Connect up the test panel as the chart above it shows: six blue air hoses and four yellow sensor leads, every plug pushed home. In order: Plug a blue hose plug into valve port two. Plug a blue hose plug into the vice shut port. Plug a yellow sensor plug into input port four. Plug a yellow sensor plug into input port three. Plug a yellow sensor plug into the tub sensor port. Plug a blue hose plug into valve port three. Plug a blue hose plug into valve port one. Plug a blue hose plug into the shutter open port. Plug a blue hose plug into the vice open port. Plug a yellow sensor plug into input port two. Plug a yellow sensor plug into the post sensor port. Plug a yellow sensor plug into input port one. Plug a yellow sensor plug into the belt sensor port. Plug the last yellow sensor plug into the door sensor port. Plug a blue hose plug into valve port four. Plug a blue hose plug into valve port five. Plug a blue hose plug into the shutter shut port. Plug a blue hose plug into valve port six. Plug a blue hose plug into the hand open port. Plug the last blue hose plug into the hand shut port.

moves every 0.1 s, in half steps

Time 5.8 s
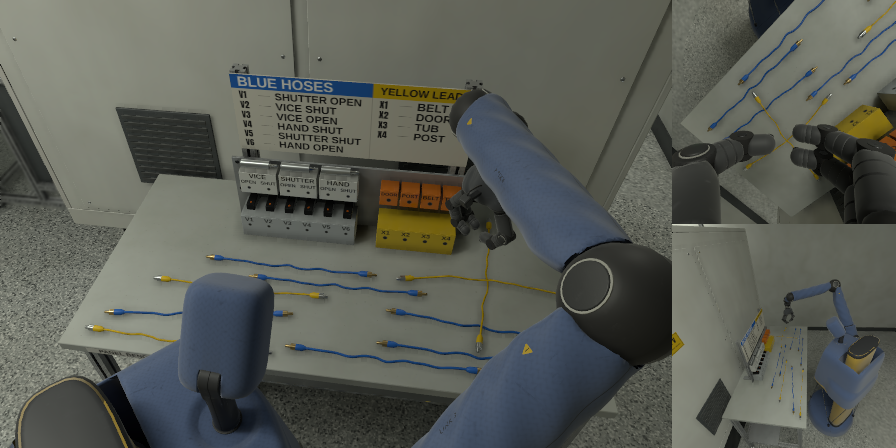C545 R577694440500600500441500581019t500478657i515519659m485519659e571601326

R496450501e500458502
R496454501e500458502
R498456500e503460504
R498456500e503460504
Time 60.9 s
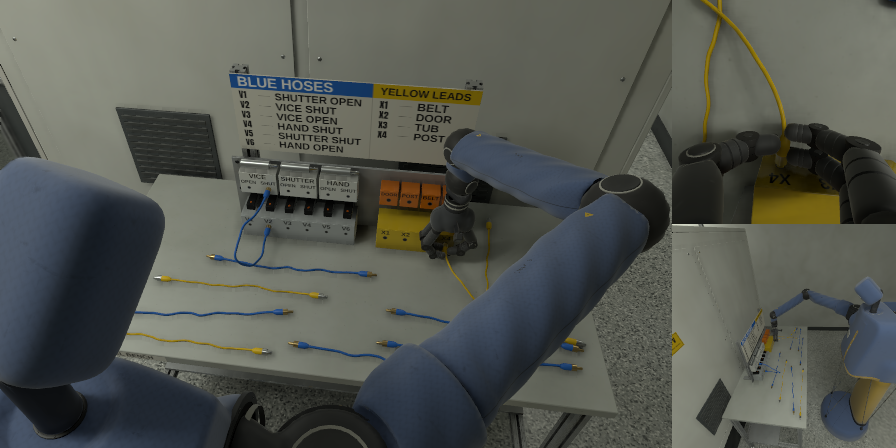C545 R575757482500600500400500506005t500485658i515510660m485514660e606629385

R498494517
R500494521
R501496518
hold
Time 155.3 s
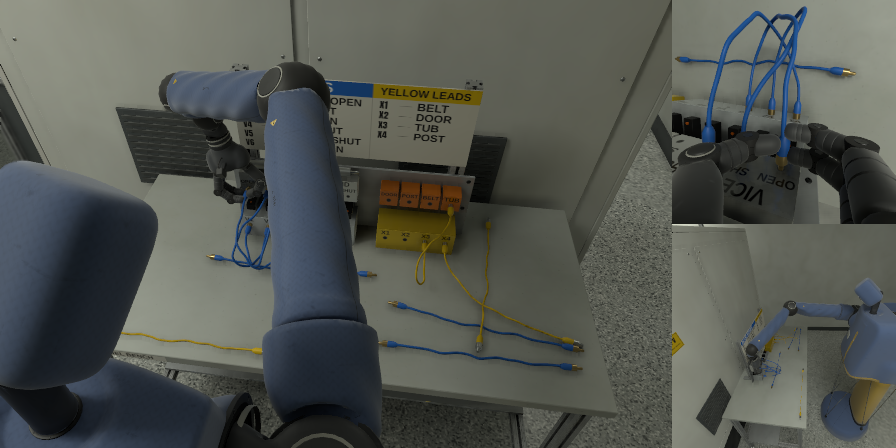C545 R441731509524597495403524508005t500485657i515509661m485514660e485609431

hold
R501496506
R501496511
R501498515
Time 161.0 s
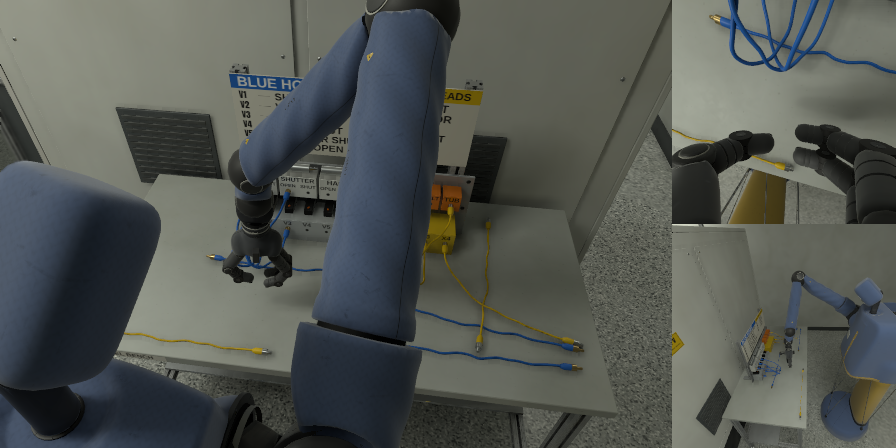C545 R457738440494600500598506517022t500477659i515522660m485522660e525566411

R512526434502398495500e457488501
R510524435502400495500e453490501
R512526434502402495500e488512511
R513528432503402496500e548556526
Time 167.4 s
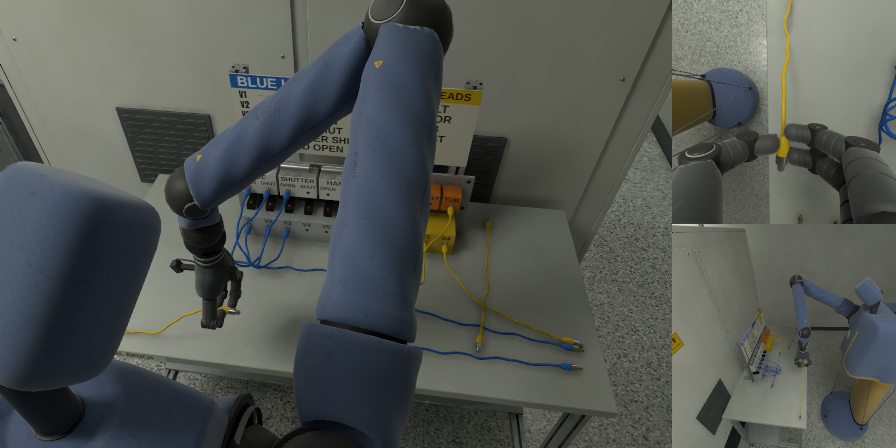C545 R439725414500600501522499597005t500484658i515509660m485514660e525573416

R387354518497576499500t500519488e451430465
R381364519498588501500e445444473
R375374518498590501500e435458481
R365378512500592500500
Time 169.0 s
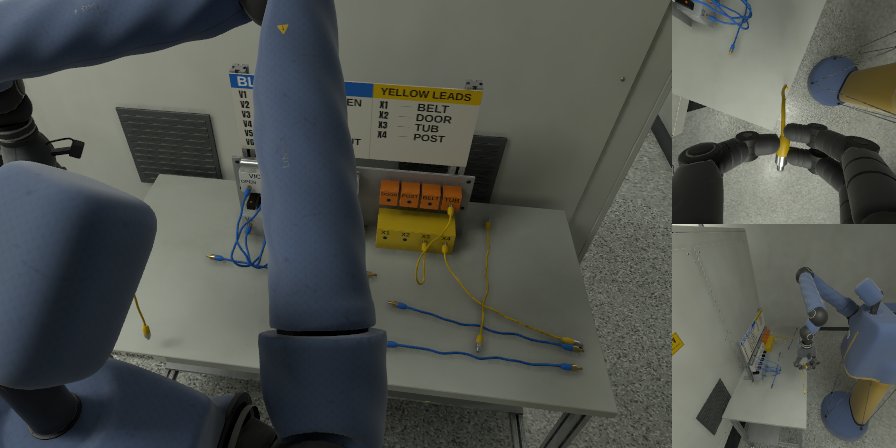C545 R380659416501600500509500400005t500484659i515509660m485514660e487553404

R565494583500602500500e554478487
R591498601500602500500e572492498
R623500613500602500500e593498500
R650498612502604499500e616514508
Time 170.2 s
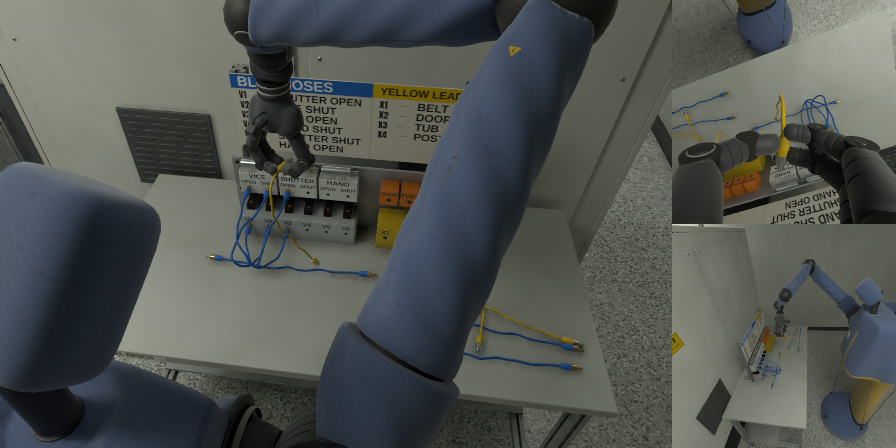C545 R478665453500600500418500558005t500484659i515509660m485514660e559552387

R648592495499582498500e618574484
R649612506498566496500e605582489
R643618520497538495500e580580497
R629616532496510493500e554572507
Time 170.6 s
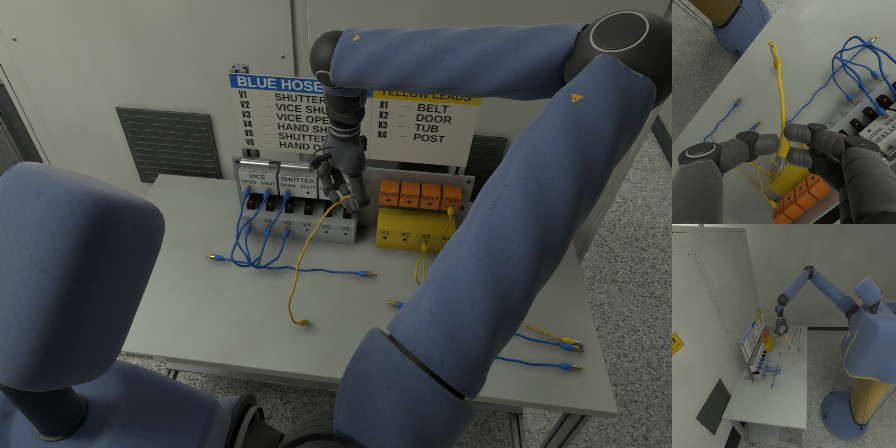C545 R510689456501600498447502585005t500484659i515509660m485514660e581569383

R603602535495482491500e532568521
R584592534495466491500
R580598534494450489500
R586618537494432485500e477546549
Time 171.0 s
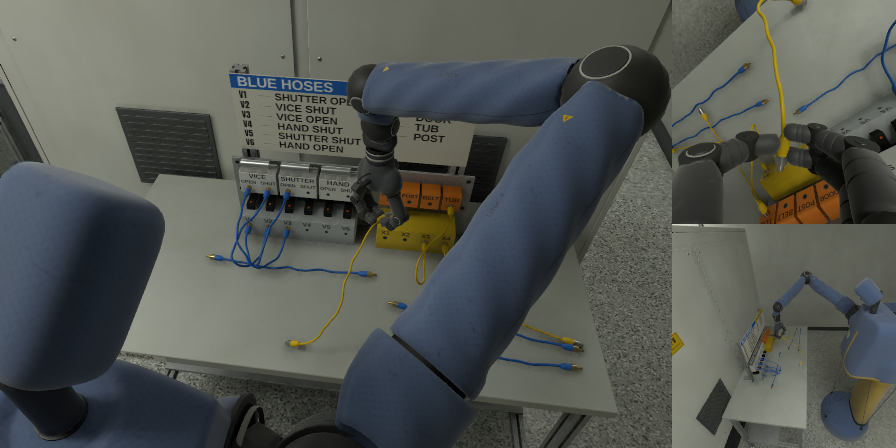C545 R530711463507600494427510568005t500484659i515509660m485514660e586581388

R588638541492420481500e463548561
R582652538496418480500e462560564
R561648528499426482500e478574553
R532630512501446486500e506604540
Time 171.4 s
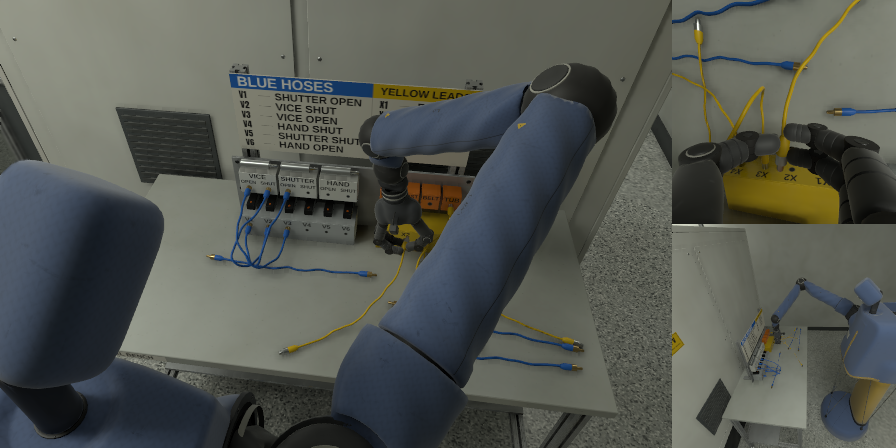C545 R547743470522597497405522520004t500484659i515509660m485513660e580593400

R507602505502468492500e527618524
R497570506e526608515
R497540511e516576509
R495516507t500518489i500485491m500485492e506540506
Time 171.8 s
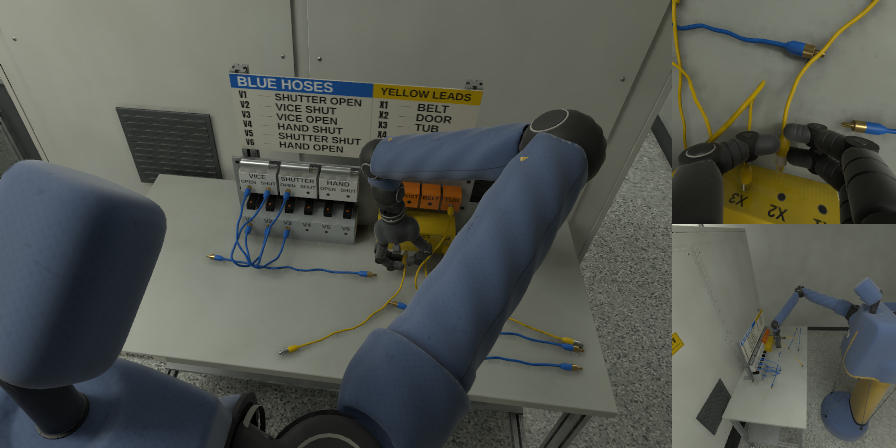C545 R548757472524597499404524512004t500484659i515508660m485513660e585613403

R495504503502498499500t500515491i500488493m500488494e500520504
hold
hold
Rt500515491
hold
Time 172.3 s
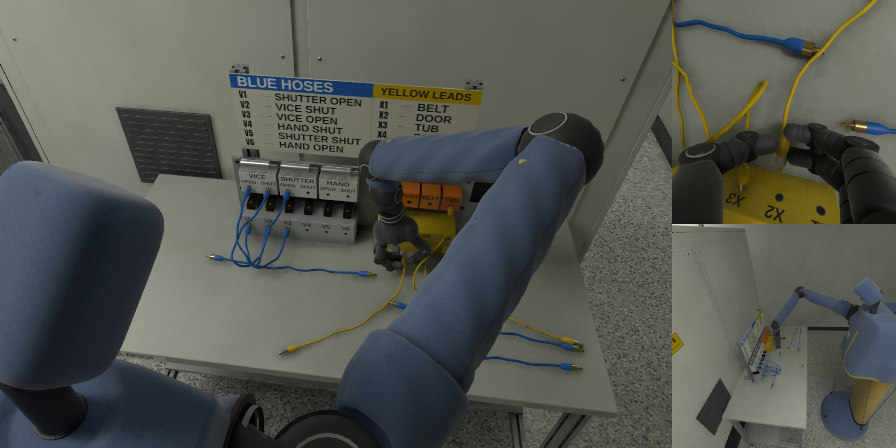C545 R547757472525597500404525511005t500484659i515508660m485513660e585614404

R498496508
R500496521497498499500
R500496530496496500500
R500496530494496501500
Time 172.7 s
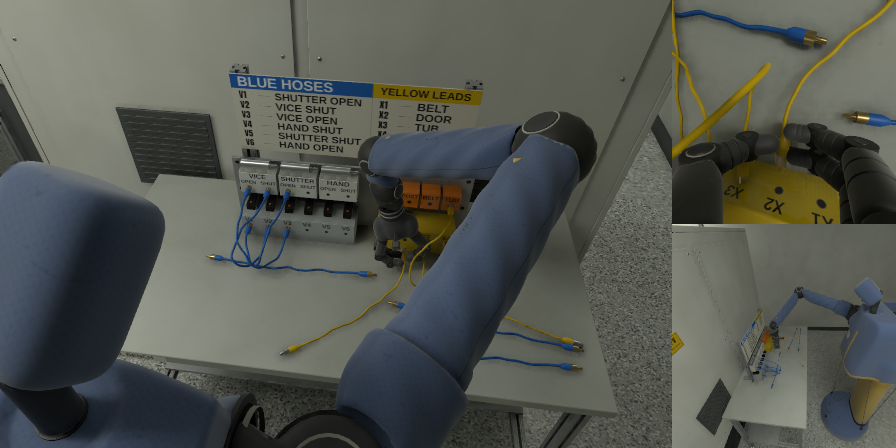C545 R547757476525597498404525509005t500484659i515509660m485513660e582615406

R502496529496498500500
R502496529496498500500
R501496522
R500496513
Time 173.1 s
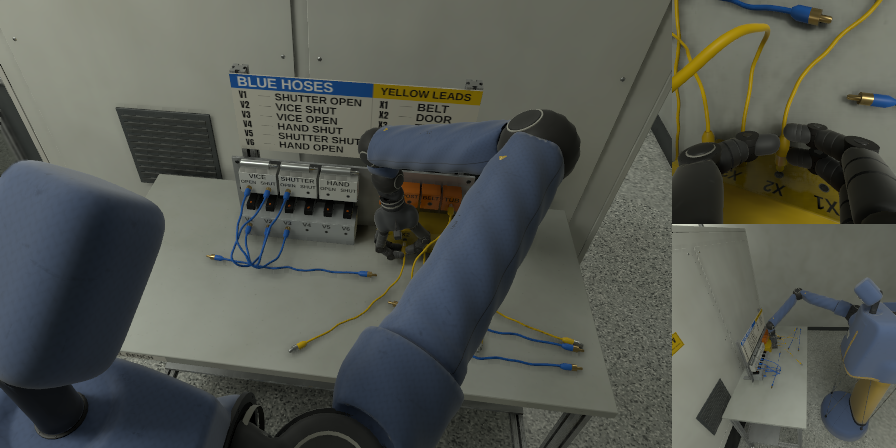C545 R548757483524597495403524507005t500484659i515509660m485513660e578616409

R500496509
R499496507
R498496508
R498496508e487502509
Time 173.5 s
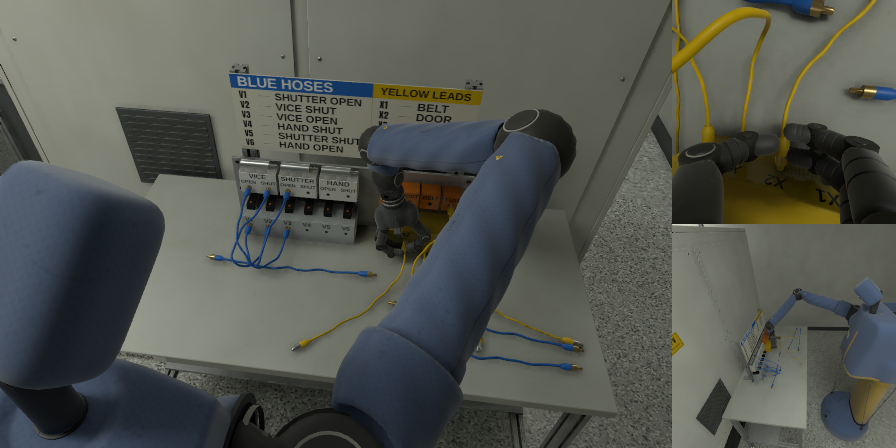C545 R548757484524597495403524507005t500484659i515509660m485513660e577617410

R499496507t500516490i500487492m500487493
Rt500518488i500485491m500486492
Rt500520487i500484490m500484491
hold
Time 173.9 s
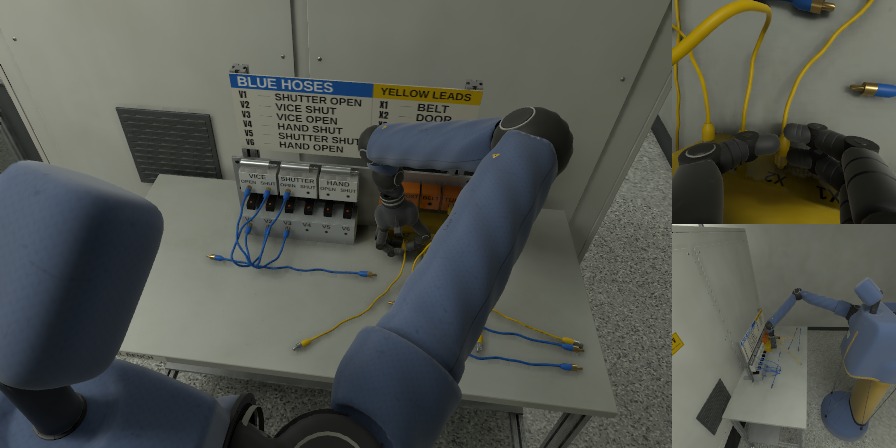C545 R549757485524597496403524507004t500484659i515509660m485513660e576616410

hold
R498496505
R499496512
R500496516
R500494521
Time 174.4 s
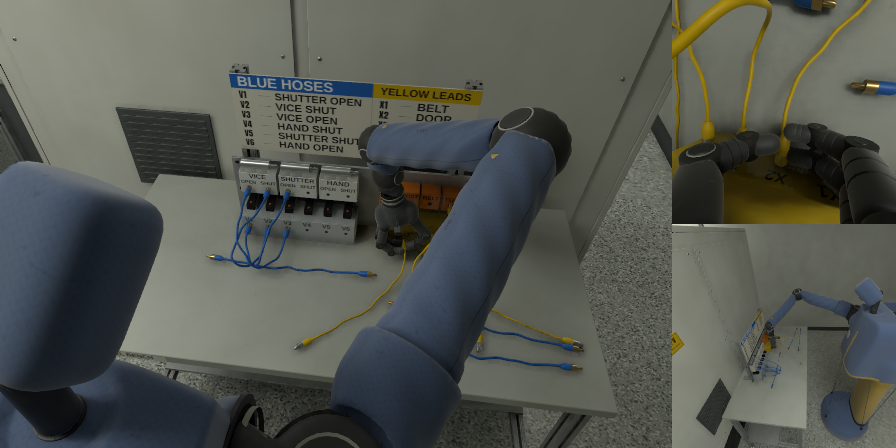C545 R549757486524597496403524507004t500484659i515509660m485514660e576617411

R501496518
R500496516
hold
hold
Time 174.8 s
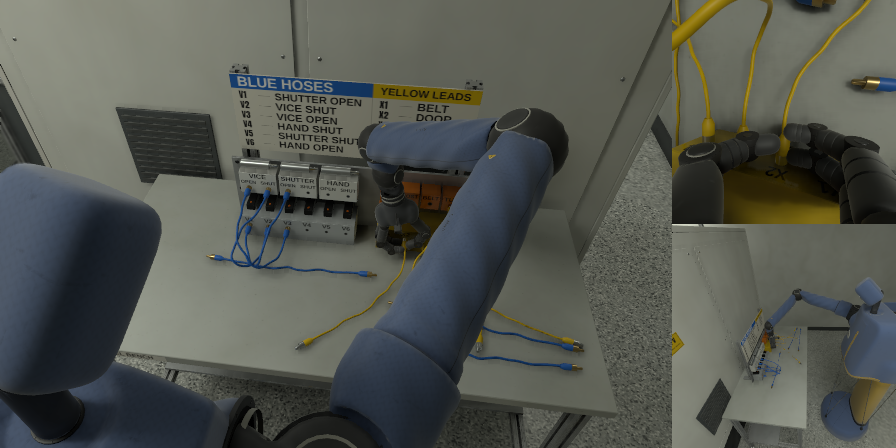C545 R549757487524597496403524507004t500484659i515509660m485514660e575617411

hold
hold
hold
R498496508
R498496501
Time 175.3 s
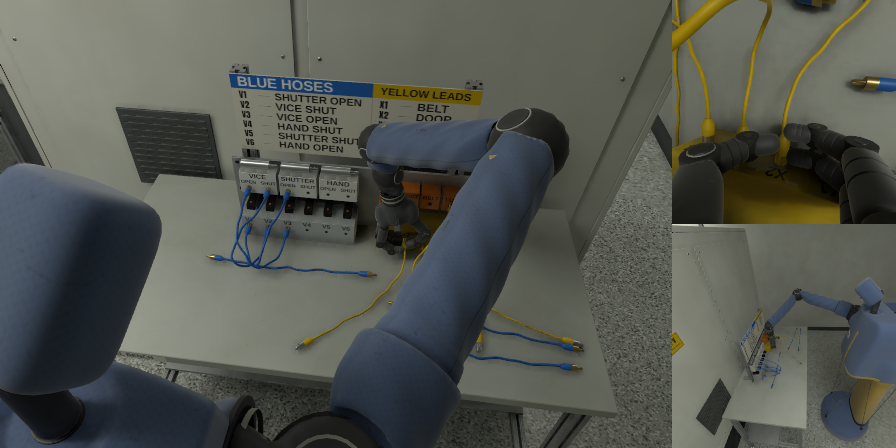C545 R549757487524597496403525507004t500484659i515509660m485513660e575617411

R496496497
R497496495
hold
R495496496
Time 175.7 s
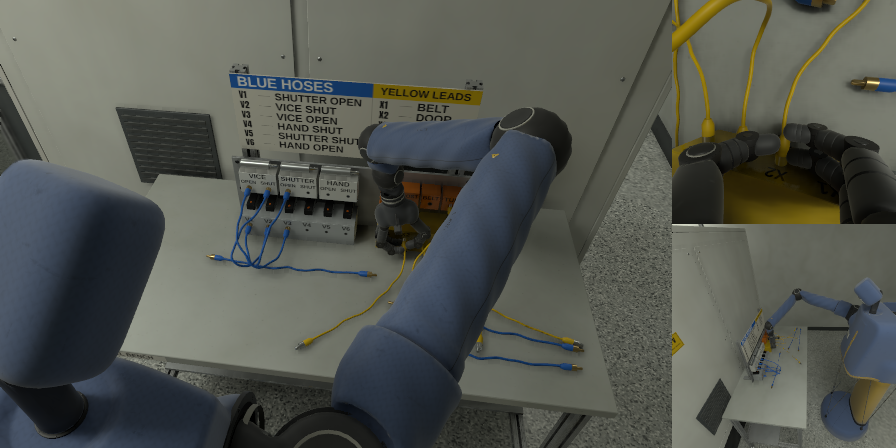C545 R549757487524597496403524507004t500484659i515509660m485513660e576617411

Rt500518488i500485491m500485492
Rt500516490i500486492m500487493
Rt500517490m500486493
Rt500512492i500492494m500491495
Rt500501498i500504498m500501499
Rt500494500i500512499m500507500
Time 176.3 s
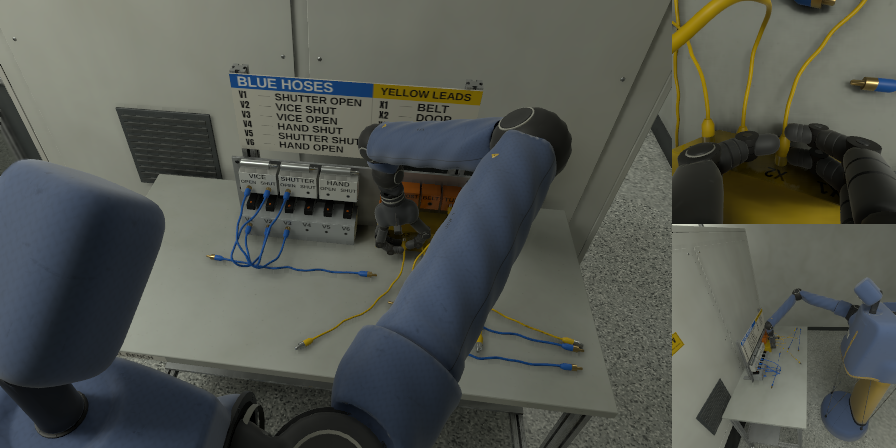C545 R549757487524597496403524507008t500483659i515511660m485515660e576617410

Rt500492501i500513500m500508500
R498496496t500493501i500511501m500508501
Rt500496500i500505501m500504501
Rt500500499i500501500m500501500
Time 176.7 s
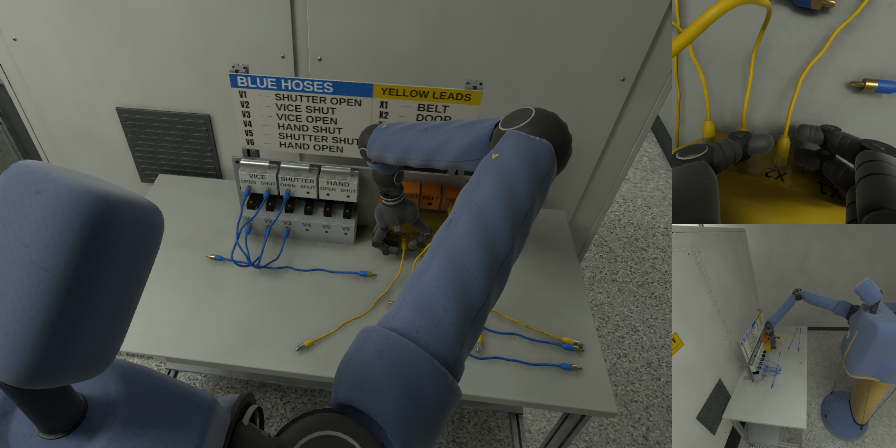C545 R549757486524597496403524507024t500476659i515523660m485522660e576616410

Ri500499500
hold
hold
hold
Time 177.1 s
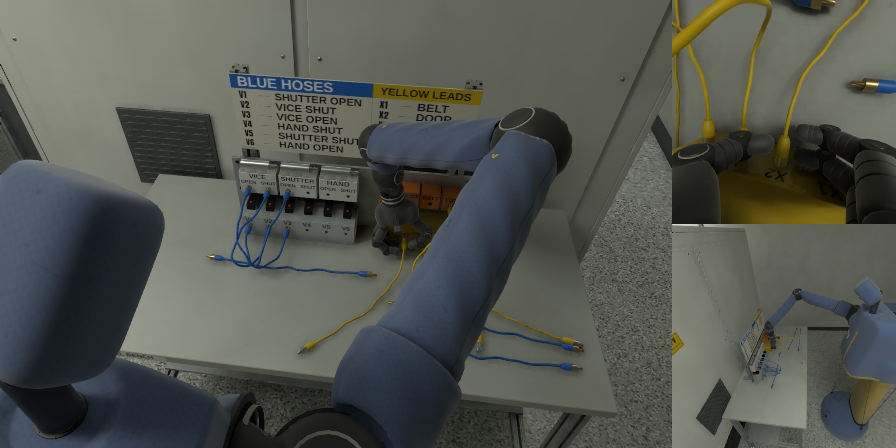C545 R549757486524597496403524507023t500477658i515522660m485522660e576617410

hold
hold
R498496496
R498486496
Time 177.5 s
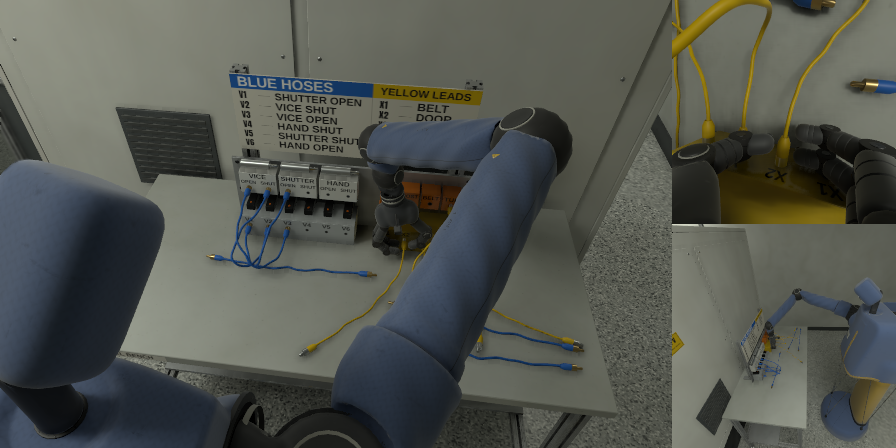C545 R549757486524597496403524507023t500477658i515522660m485522660e576616410

R497470495
R501448493
R505428488e509460484
R519406481500504500500e521448471
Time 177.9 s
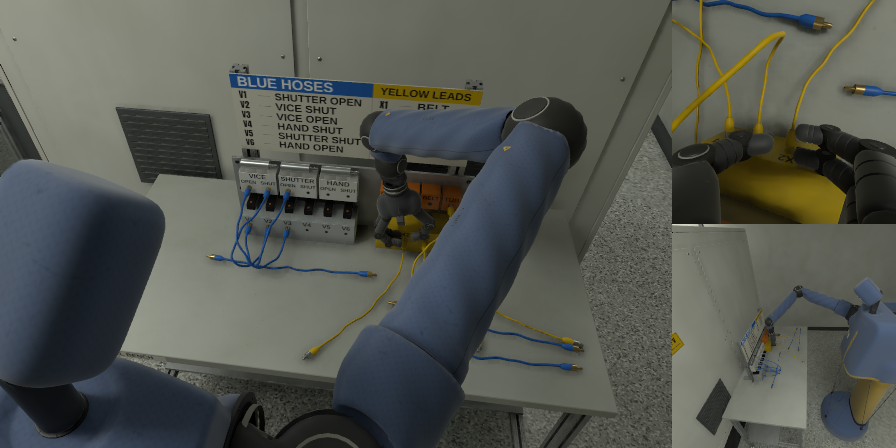C545 R550745484524597496403524507023t500477658i515522660m485522660e578610407

R535396472498508501500e533446460
R549406464499514503500e543460454
R558424460499522503500e548468449
R573448449500536504500
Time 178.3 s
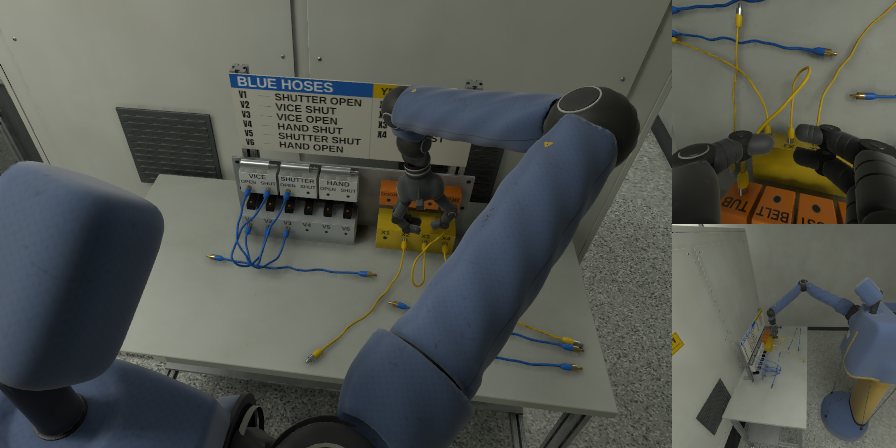C545 R561727477521597494405522520023t500477658i515522660m485522660e588599396

R587466439501548506500
R601488430501558506500
R606500427504564507500e581528419
R604514428506566506500e580536416
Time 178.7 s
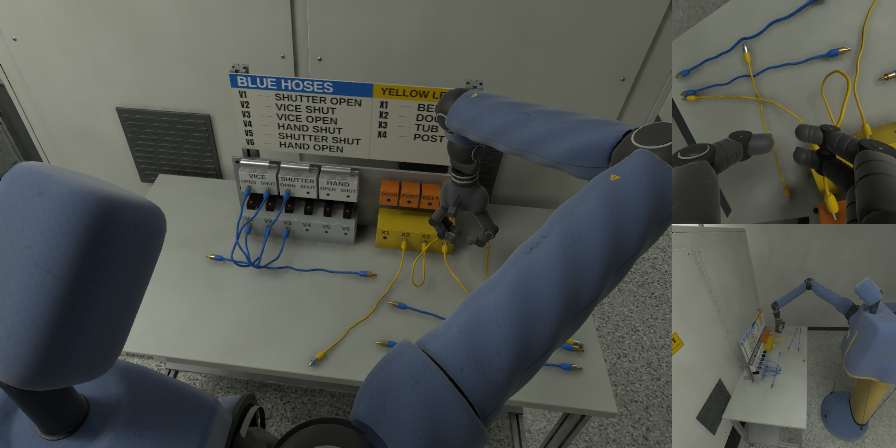C545 R582726462512599489421516559023t500477658i515522660m485522660e605602379

R604524428506568506500e578544412
R601534427505566504500e572550411
R601538427506564503500e568552407
R600538428508564502500e563554402
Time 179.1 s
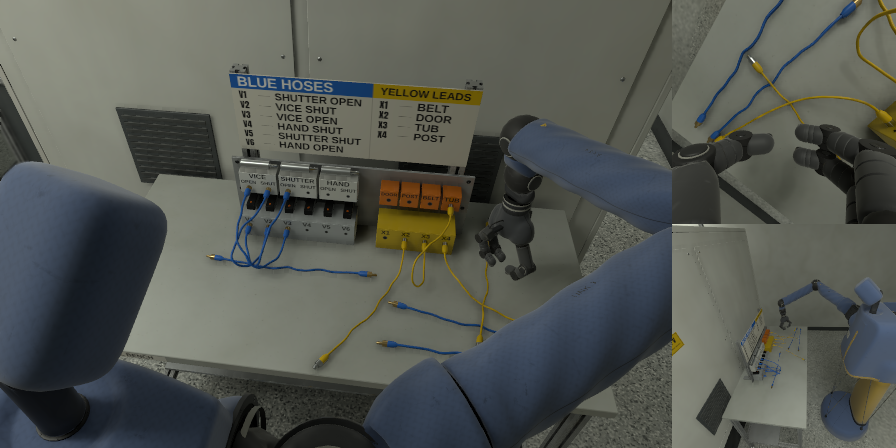C545 R604734447503599490458511590023t500477658i515522660m485522660e622611358

R600538428508564502500e557550399
R600538428509564500500e549548401
R600538428508562498500e542548402
R601538427508562498500e538552402
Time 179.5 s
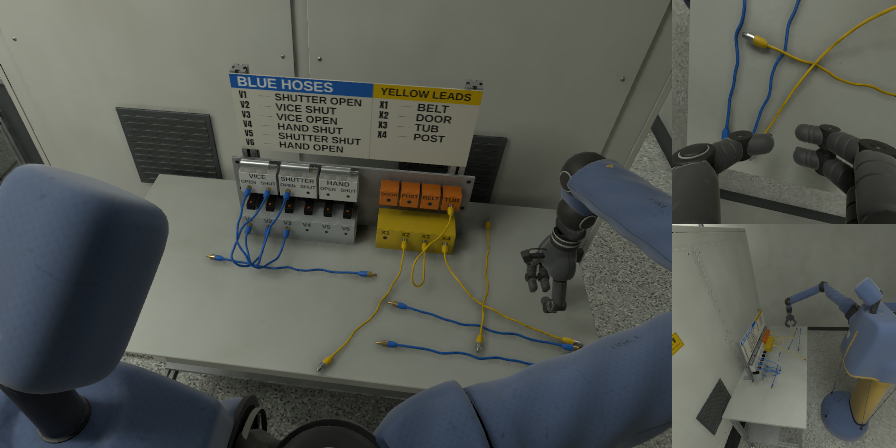C545 R626742432499600495504505600023t500477658i515522660m485522660e632621335

R601538427508560498500e531548406
R593536432507548496500e522540420
R578530442505532497500e515534440
R557522458503518496500e509522461
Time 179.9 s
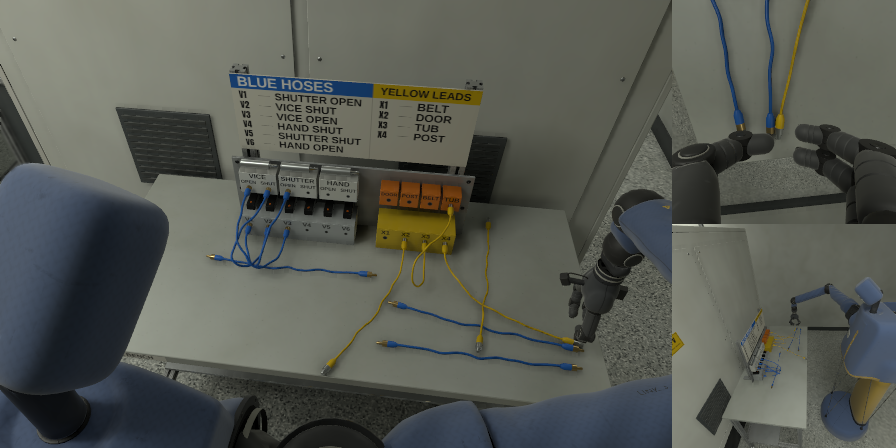C545 R645750419499600500535500594023t500477658i515522660m485522660e638630317

R535512472501508497500e504512482
R516502487
R503498494
hold
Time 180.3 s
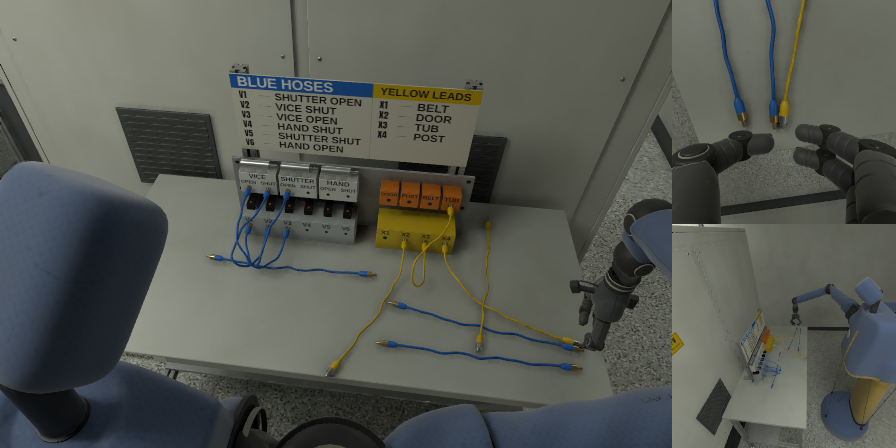C545 R648752416500600500536500593023t500477658i515522660m485522660e638631313

hold
hold
hold
hold
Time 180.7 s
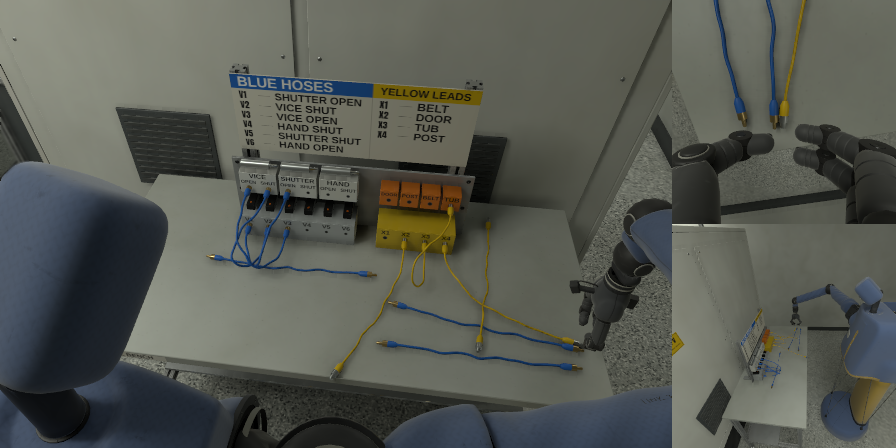C545 R648752416500600500536500593023t500477658i515522660m485522660e638631313

R496494500
hold
hold
hold
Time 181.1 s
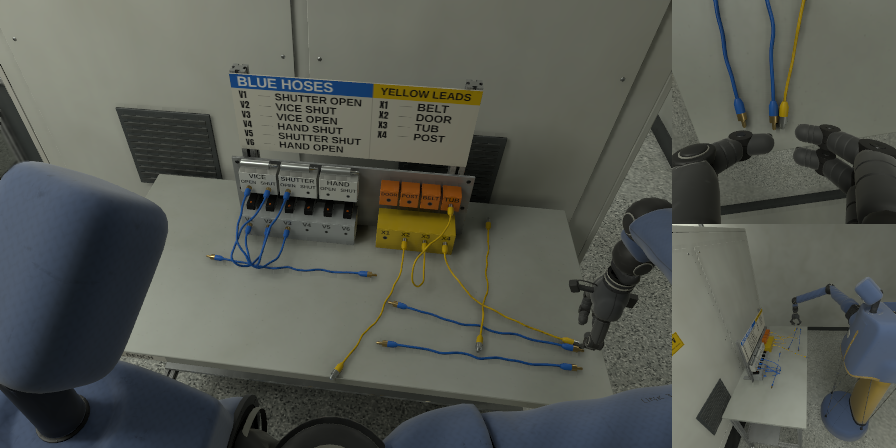C545 R648752417500600500536500593023t500477658i515522660m485522660e638631314

R484500504
R468504513
R452508524
R439512531500502500500e495510537
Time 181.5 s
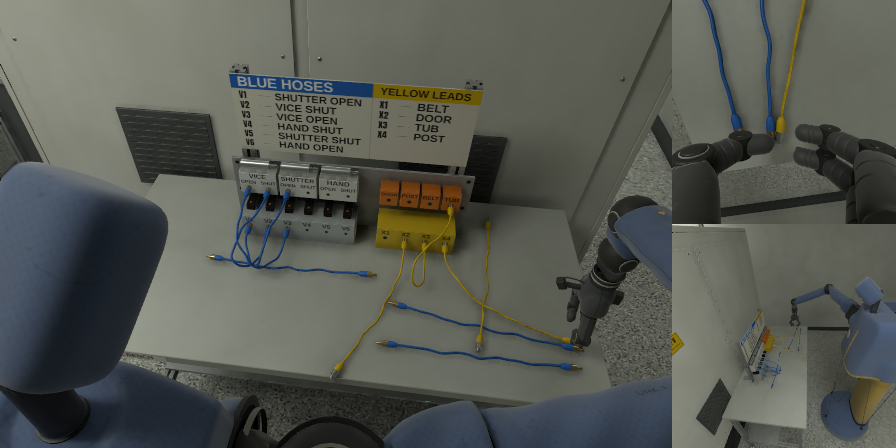C545 R641753421501600500536500593023t500477658i515522660m485522660e638631317

R434514533e492508541
R431514533501502502500
R432510534
R436510533
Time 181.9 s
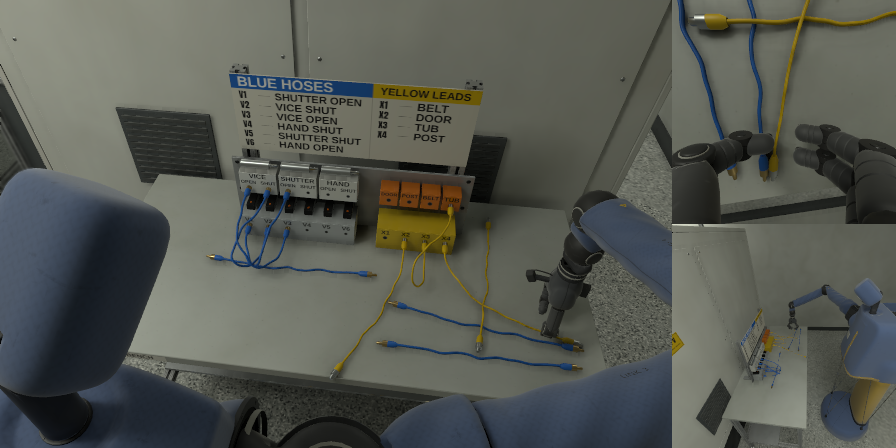C545 R627757428500600500538500593023t500477658i515522660m485522660e636631326

R444518526500502500500
R455522522
R473528513
R487534505
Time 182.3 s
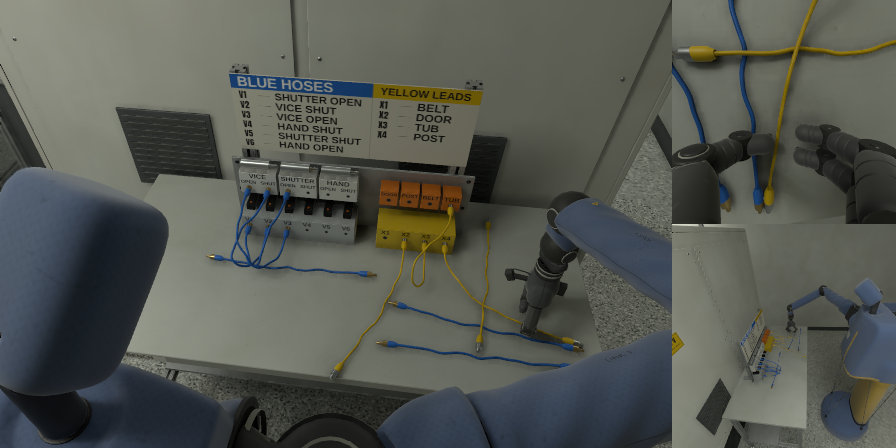C545 R619763433501600499538500592023t500477658i515522660m485522660e634632334

R495528498
R496518497
R497506499
R497500499e498498508
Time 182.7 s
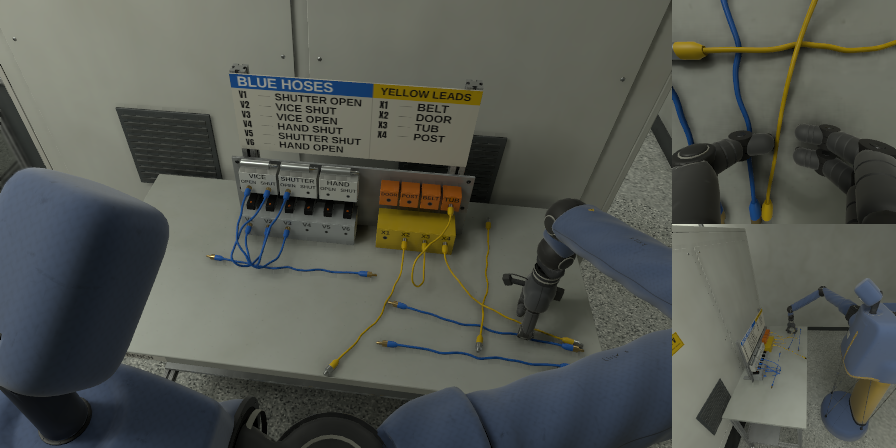C545 R619767433500600500538500592022t500477658i515521660m485522660e634634335

hold
hold
hold
hold
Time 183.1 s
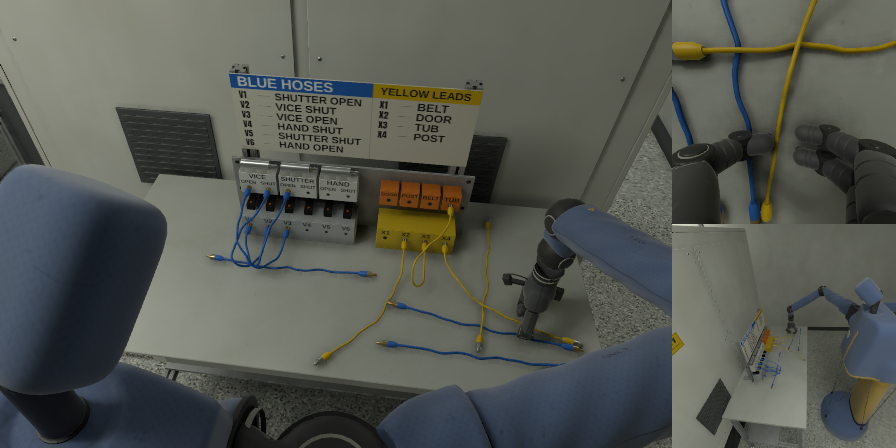C545 R619767433500600500538500592022t500477658i515521660m485522660e634633336

hold
Rt500500501
hold
Rm500499501
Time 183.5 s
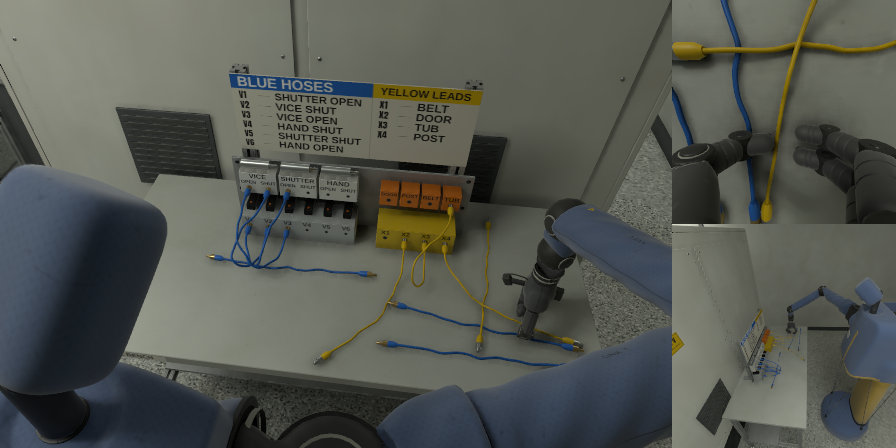C545 R619767433500600500538500592022t500477659i515521660m485522660e634633336

hold
hold
Ri500500501
Rt500501500
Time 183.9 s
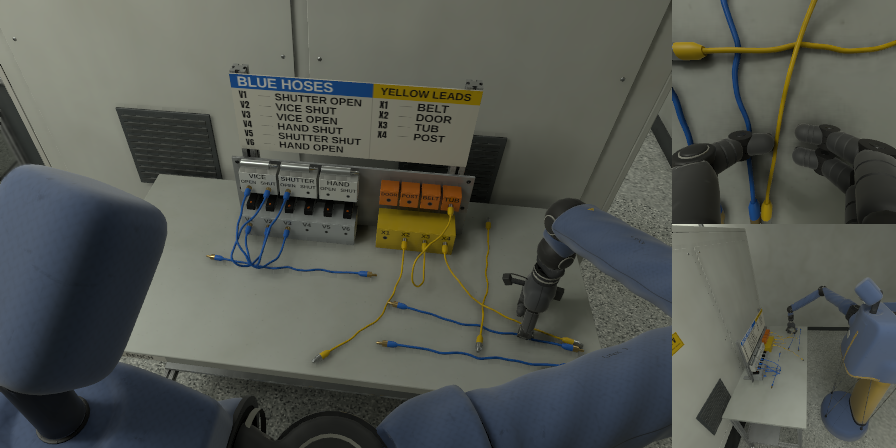C545 R619767433500600500538500592022t500477659i515521660m485521660e634633336

Rm500501500
hold
hold
hold
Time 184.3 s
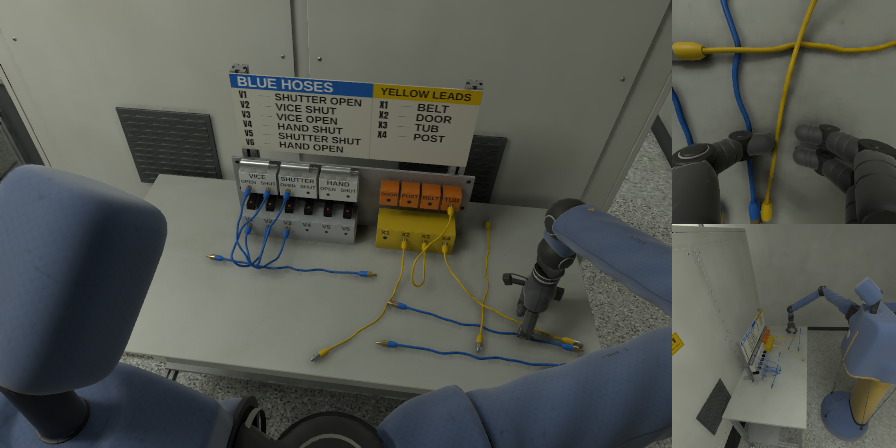C545 R619767433500600500538500592022t500477659i515521660m485522660e634633336

hold
hold
hold
hold
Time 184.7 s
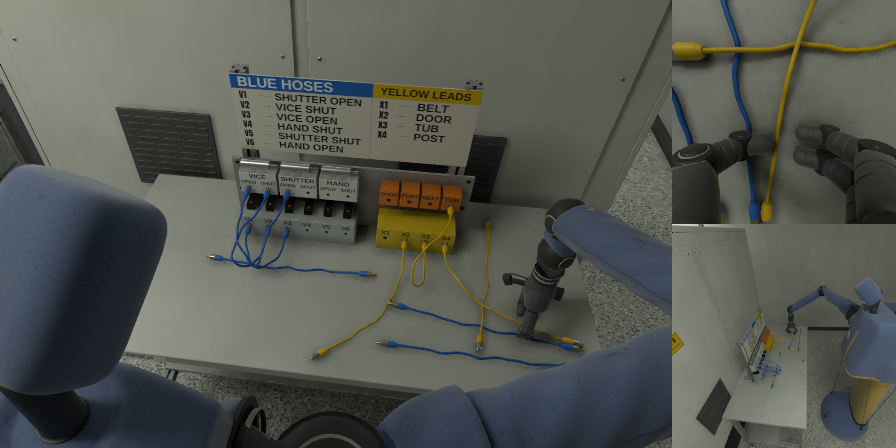C545 R619767433500600500538500592022t500477659i515521660m485522660e634633336

Ri500501500
hold
hold
hold
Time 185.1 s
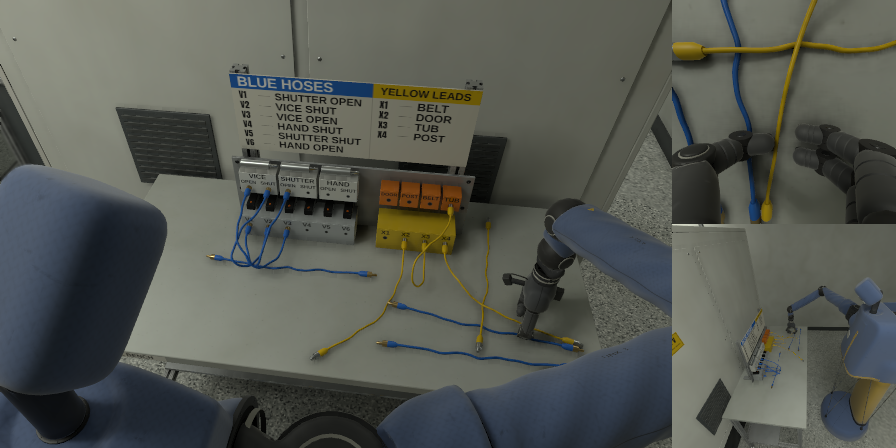C545 R619767433500600500538500592022t500477659i515522660m485522660e634633336

hold
hold
R507500496
R516500496m500499500
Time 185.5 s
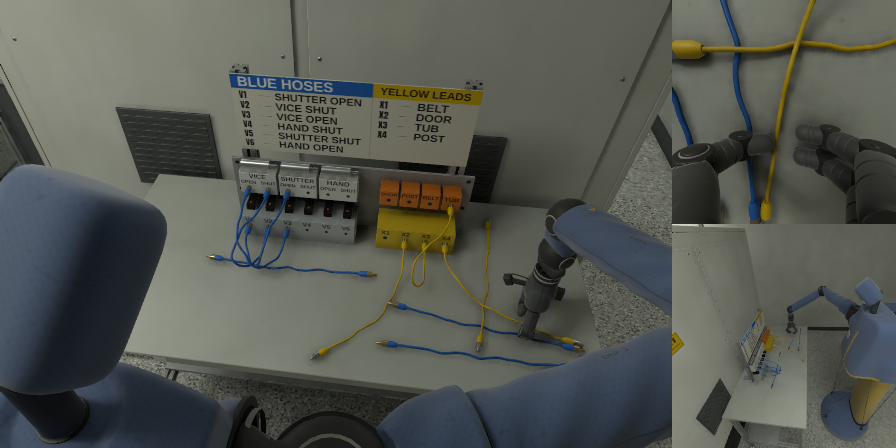C545 R620767433500600500538500592022t500477659i515522660m485522660e634633335

R528500496
R534500495
R538500495i500500501
R538500495e504518491
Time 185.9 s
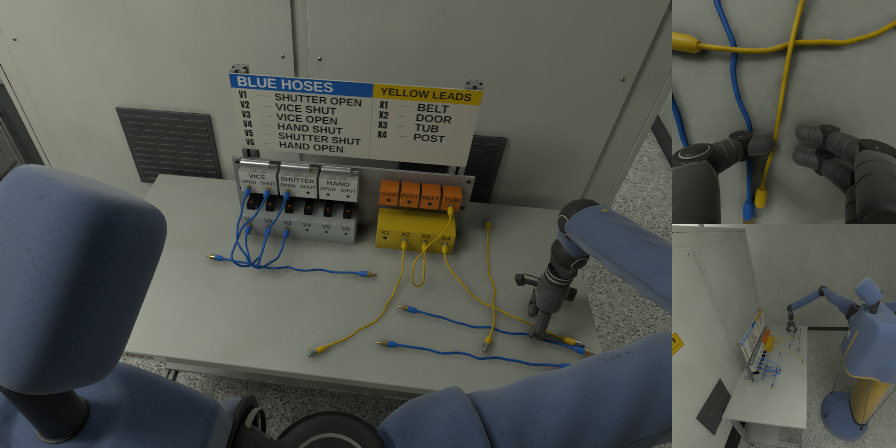C545 R627767433500600500538500592021t500477659i515521660m485521660e634634334

R540500494m500501500e505524488
R541500491e502514495
R541500491
R537500493t500499500
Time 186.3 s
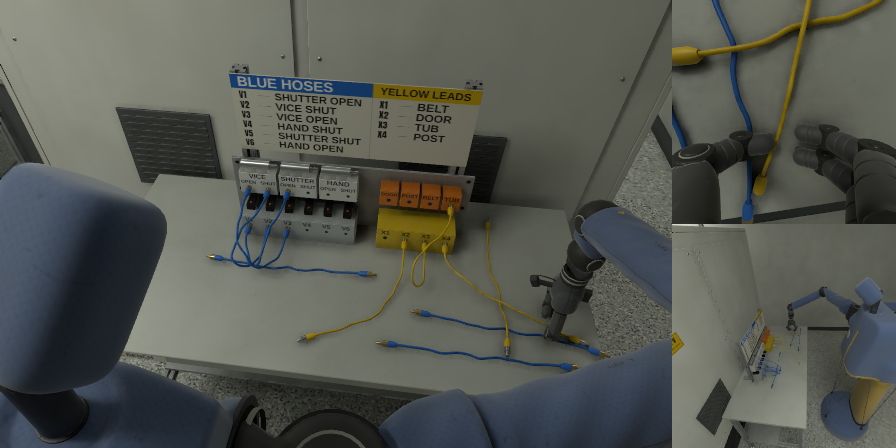C545 R636767432500600500538500592021t500478658i515521660m485521660e635636332

R539500492
R538500491
R538500491i500502501
R534500491
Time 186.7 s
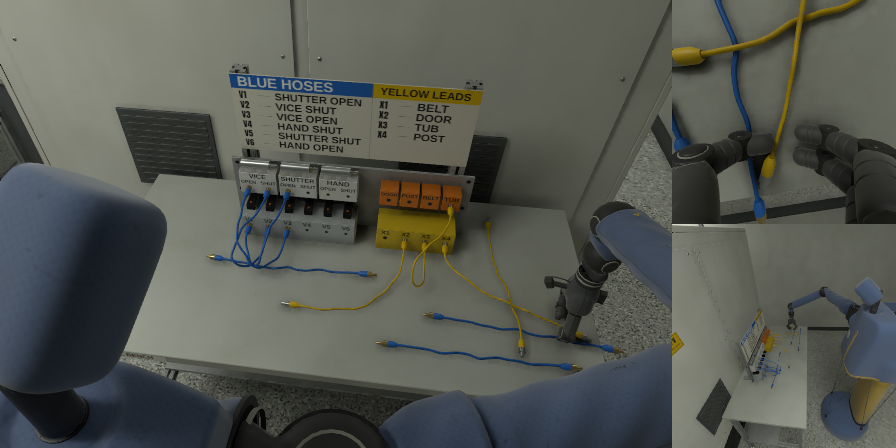C545 R644767431500600500538500592022t500477658i515521660m485521660e635637331

R525498491m500500501
R516498491t500500501
R509500495
R503500496
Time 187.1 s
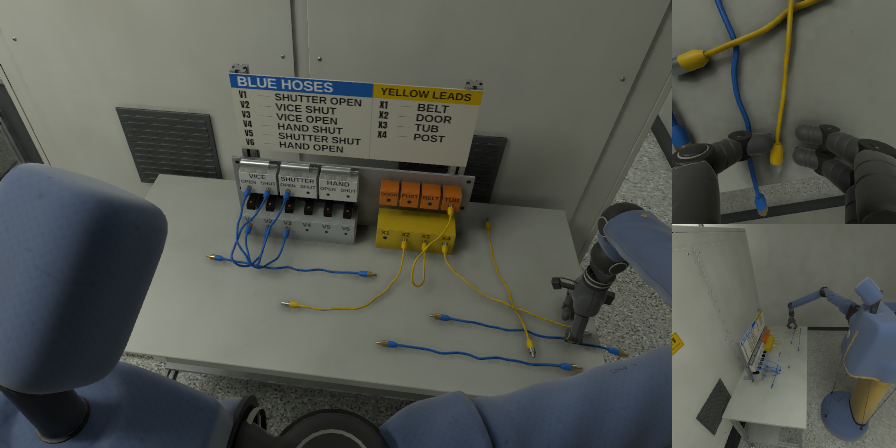C545 R647767430500600500538500592022t500476659i515521660m485521660e635637330

Rm500501500
Rt500501500
R500500496
hold
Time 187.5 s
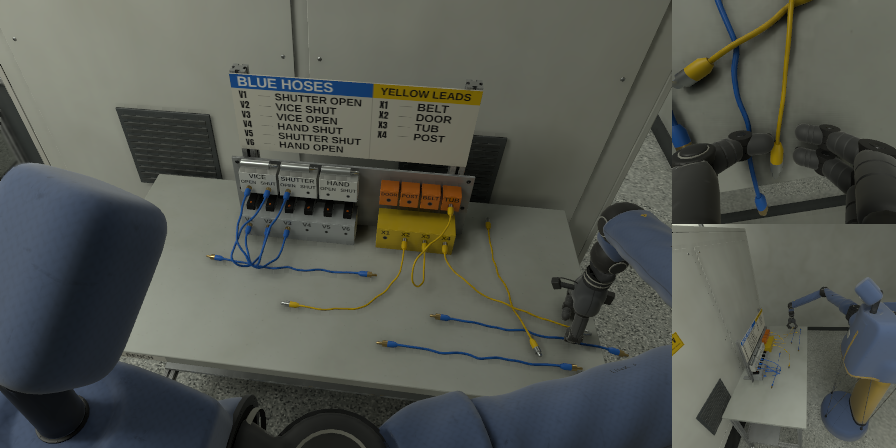C545 R647767430500600500538500592023t500477659i515522660m485522660e635637330

hold
R500494496
R502490495
R508490493
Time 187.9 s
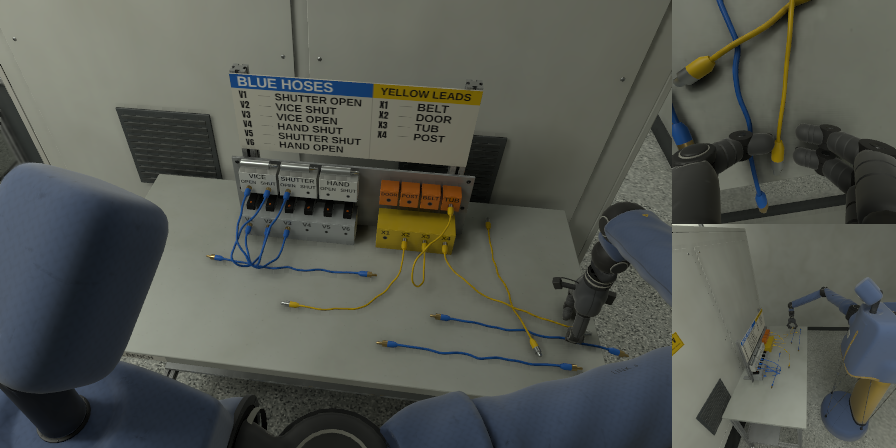C545 R647766430500600500538500592022t500477659i515522661m485522660e636637329

R515494490i500499500
R511500492i500499499
R503506496
hold
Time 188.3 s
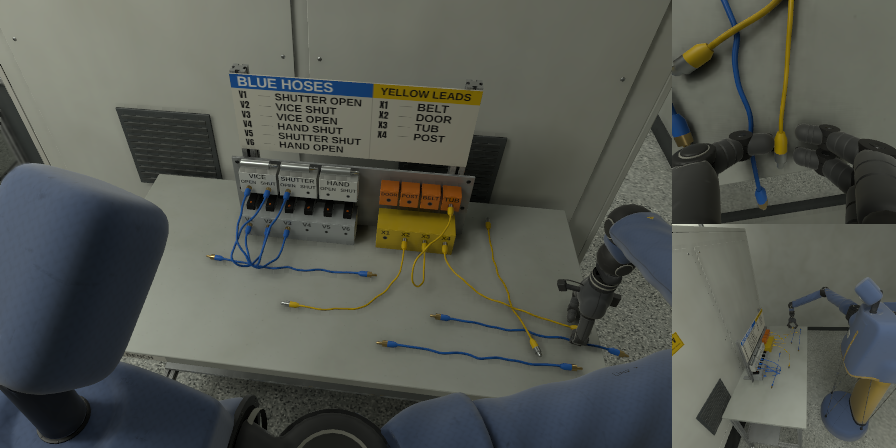C545 R650767429500600500538500592022t500477659i515521660m485522660e636638329

R497500499
hold
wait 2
R494500497t500505500i500495500m500495500e500496504
R490498494
